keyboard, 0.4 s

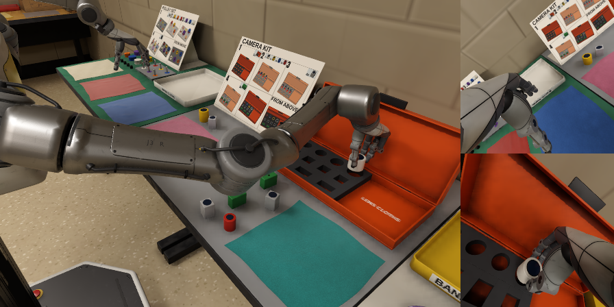R 374 512 740, 0 100 0, 82 0 57, 35, tips 12 11 134, 26 63 136, 7 60 135, -11 47 60. L -388 406 1229, 0 100 0, -85 0 -53, 104, tips 9 10 133, 25 -112 135, 6 -113 135, -11 -113 131. Base. Camera 585, 0 56 83, 100 0 0

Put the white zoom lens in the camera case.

R> d5 f12 x15 thumb 0 -1 0
